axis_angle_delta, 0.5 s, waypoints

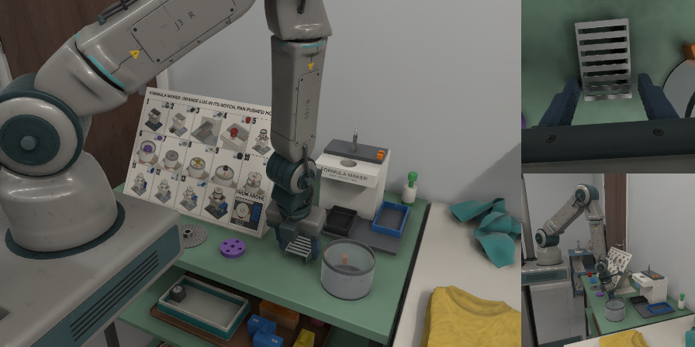R 394 -246 29, 26 0 -96, -1 -100 0, 63. Base. Camera -264 -489 582, 79 40 -47, 45 -89 0

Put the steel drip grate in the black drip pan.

position: -0.5 0.1 -0.1; rotation: 0.00 -1.00 0.00 2.5
base: 0.0 0.0 0.0
